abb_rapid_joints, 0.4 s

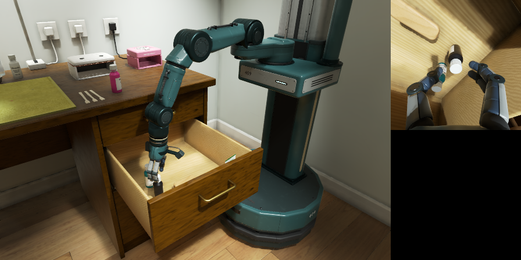R joints 13 -16 84 69 -9 24 -26, 585 -30 510, 7 -6 -100, 80 60 2, 44, tips 0 -30 122, 10 29 124, -10 28 123. Torso joints 514. Camera 909 632 1062, -52 -71 -47, -80 60 -1
MoveAbsJ [13.5,-16.0,83.8,68.8,-9.2,23.7,-25.9], vmax, fine, tool0;
g_MoveTo 44.5;
Set_thumb [0.0,-30.3,122.5];
Set_index [9.7,28.9,123.7];
Set_middle [-9.7,28.2,123.4];
Set_torso [513.5];

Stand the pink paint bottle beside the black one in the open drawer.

MoveAbsJ [18.2,-22.3,73.0,77.4,-8.5,26.3,-24.9], vmax, fine, tool0;
g_MoveTo 60.0;
Set_thumb [0.0,-38.0,122.4];
Set_index [9.7,36.7,123.5];
Set_middle [-9.7,36.9,123.2];
